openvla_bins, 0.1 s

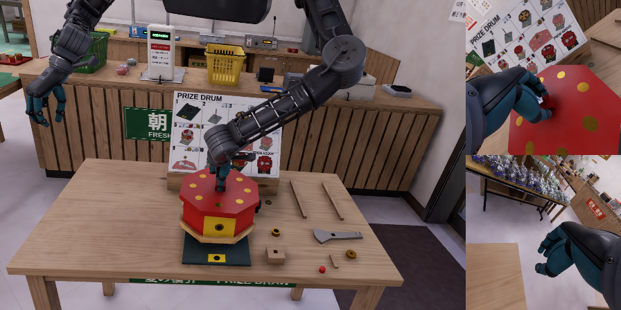R -498 -98 867, -10 88 47, -56 34 -75, 22, tips 15 29 124, 24 66 126, 7 65 125, -10 41 66. L -38 89 977, -10 87 48, 4 49 -87, 26, tips 14 -26 124, 24 -66 125, 8 -67 125, -11 -43 56. Base. Camera 1516, 10 -88 -47

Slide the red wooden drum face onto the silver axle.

128 128 128 128 128 128 58 128 128 128 128 128 128 128 128 128 128 128 128 128 130 129 128 128 128 28 128 128 128 128 128 128 128 128 128 128 128 128 128 128 128
